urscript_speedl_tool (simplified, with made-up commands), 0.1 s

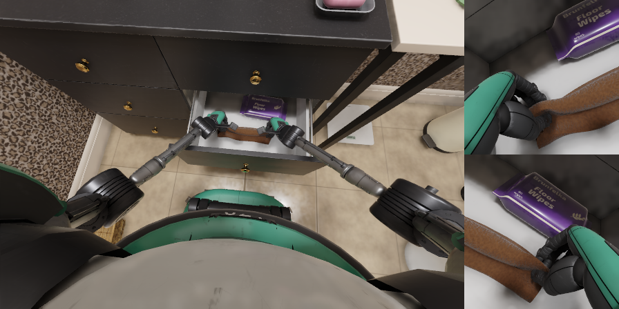R 144 748 307, -20 98 -6, 10 8 99, 5, tips 16 38 124, 21 58 125, 4 58 124, -12 54 122, -27 56 109. L -55 748 336, 18 98 -9, -9 -7 -99, 4, tips 17 -40 123, 22 -59 125, 4 -59 124, -12 -54 122, -27 -56 109. Base. Head 6 60. Camera 1157, -2 96 27, 100 3 0

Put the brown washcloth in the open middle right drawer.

right: speedl(in_tool([0.000, 0.000, 0.000, 0.00, 0.00, 0.00]), a=5)
right: rq_move(232)
right: set_thumb([-0.010, -0.112, 0.031])
right: set_index([0.005, 0.067, 0.016])
right: set_middle([-0.001, 0.041, 0.011])
right: set_ring([0.000, 0.030, 0.000])
right: set_little([-0.005, 0.033, 0.000])
left: speedl(in_tool([-0.001, 0.000, 0.005, 0.00, 0.00, 0.00]), a=5)
left: rq_move(231)
left: set_thumb([-0.006, 0.113, 0.031])
left: set_index([0.006, -0.066, 0.017])
left: set_middle([0.000, -0.040, 0.011])
left: set_ring([0.000, -0.030, 0.000])
left: set_little([0.000, -0.020, 0.000])
set_base([0.000, 0.000, 0.00])
set_head([0.00, 0.00])
